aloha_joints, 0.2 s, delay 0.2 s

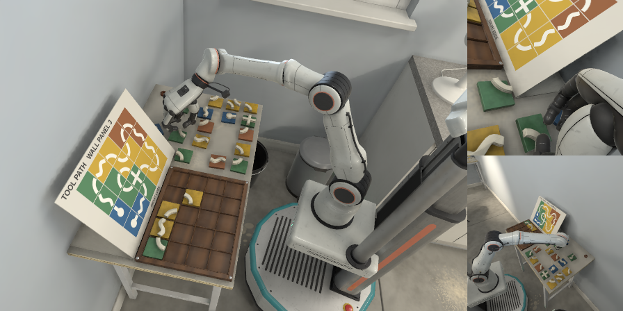R joints 12 26 81 23 72 -103, 714 5 36, 4 5 -100, 60 80 6, 6, tips 24 47 154, 25 87 157, 9 61 105, -14 58 94, -30 56 85. Torso joints 281. Base. Camera 312 756 930, 14 -62 -77, -93 -35 11
[0.216, 0.454, 1.416, 0.395, 1.254, -1.792, 0.05, 0.024, 0.047, 0.154, 0.025, 0.087, 0.157, 0.009, 0.061, 0.105, -0.014, 0.058, 0.094, -0.030, 0.056, 0.085, 0.281, 0.000, 0.000, 0.000]

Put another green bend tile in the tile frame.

[0.215, 0.460, 1.431, 0.410, 1.235, -1.801, 0.05, 0.024, 0.046, 0.154, 0.025, 0.087, 0.157, 0.009, 0.062, 0.106, -0.014, 0.058, 0.093, -0.030, 0.055, 0.084, 0.281, 0.000, 0.000, 0.000]
